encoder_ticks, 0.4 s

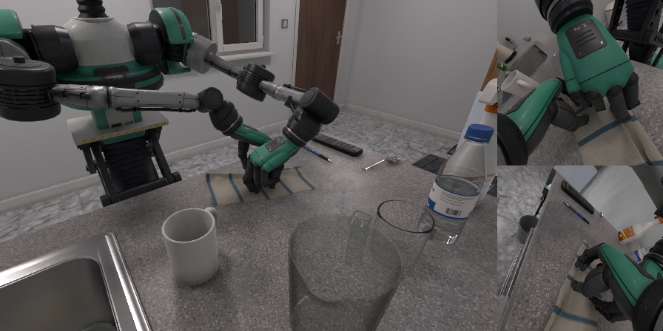R joints 88 -2 -99 79 -116 44 -160, 453 230 926, 16 -2 -99, 36 93 4, 28, tips 14 26 125, 24 69 125, 6 68 125, -10 40 66, -21 39 60. L joints 65 34 -52 61 97 -100 -85, 516 198 926, -9 2 -100, 34 94 -1, 24, tips 15 -27 125, 24 -66 125, 7 -66 125, -10 -40 66, -21 -39 59. Torso joints 290. Camera 944 -139 1282, -72 50 -49, 58 82 -2
3053,2029,920,2943,730,2554,231,28,14,26,125,24,69,125,6,68,125,-10,40,66,-21,39,60,2790,2429,1460,2739,3152,913,1078,24,15,-27,125,24,-66,125,7,-66,125,-10,-40,66,-21,-39,59,290

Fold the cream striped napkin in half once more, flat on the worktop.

3048,2030,916,2940,728,2548,228,23,15,29,125,24,65,125,6,65,125,-10,40,66,-21,39,60,2789,2425,1458,2727,3152,913,1072,22,15,-29,124,24,-63,125,6,-65,126,-10,-40,65,-21,-39,59,290
